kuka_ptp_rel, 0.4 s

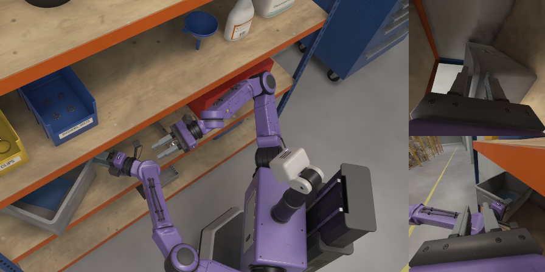R joints 152 70 65 130 78 44 20, 482 -125 325, 77 57 -29, 62 -78 11, 28. L joints 100 -5 80 63 6 63 -18, 712 -145 174, 96 -21 -18, -17 3 -98, 38. Torso joints 294. Camera 406 487 1475, -5 -52 -85, -99 -11 13

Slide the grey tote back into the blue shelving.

L: PTP_REL {A1 1.56, A2 2.22, A3 -0.57, A4 5.59, A5 -0.74, A6 3.40, A7 0.61}
